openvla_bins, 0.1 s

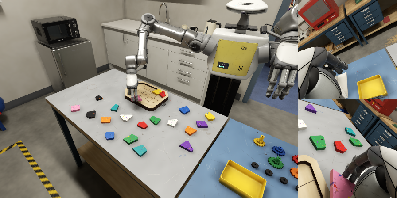R -86 -16 1084, 7 84 54, -4 55 -84, 48, tips 13 19 134, 26 83 135, 7 83 135, -11 47 60. L 433 -48 591, 0 81 58, 42 -53 74, 104, tips 9 10 133, 25 -112 135, 7 -113 135, -11 -113 131. Base. Camera 1543, 0 -81 -58

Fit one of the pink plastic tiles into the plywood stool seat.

142 128 128 123 101 109 81 128 128 128 128 128 128 128 128 128 128 128 128 128 127 128 128 128 128 255 128 128 128 128 128 128 128 128 128 128 128 128 128 128 128
